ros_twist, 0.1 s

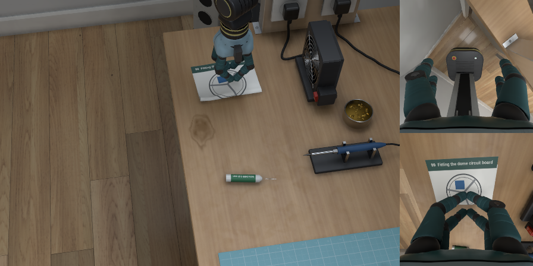R 263 -510 59, 0 0 -100, 68 73 0, 0, tips 19 -6 132, 19 7 132, -19 7 131, -19 -6 132. L 347 -17 101, 0 0 -100, 0 -100 0, 112, tips 19 66 131, 19 -66 131, -19 -66 131, -19 66 131. Camera 732 -1248 1121, -33 44 -83, 80 60 -1

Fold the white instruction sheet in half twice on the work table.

right_twist: {linear: {x: 0.000, y: -0.001, z: -0.005}, angular: {x: -0.03, y: -0.04, z: 0.00}}
right_gripper: {position: 0.000}
right_thumb: {thumb_x: 0.000, thumb_y: 0.000, thumb_z: 0.000}
right_index: {index_x: 0.000, index_y: 0.000, index_z: 0.000}
right_middle: {middle_x: 0.000, middle_y: 0.000, middle_z: 0.000}
right_ring: {ring_x: 0.000, ring_y: 0.000, ring_z: 0.000}
left_twist: {linear: {x: 0.000, y: 0.000, z: 0.000}, angular: {x: 0.00, y: 0.00, z: 0.00}}
left_gripper: {position: 0.112}
left_thumb: {thumb_x: 0.000, thumb_y: 0.000, thumb_z: 0.000}
left_index: {index_x: 0.000, index_y: 0.000, index_z: 0.000}
left_middle: {middle_x: 0.000, middle_y: 0.000, middle_z: 0.000}
left_ring: {ring_x: 0.000, ring_y: 0.000, ring_z: 0.000}
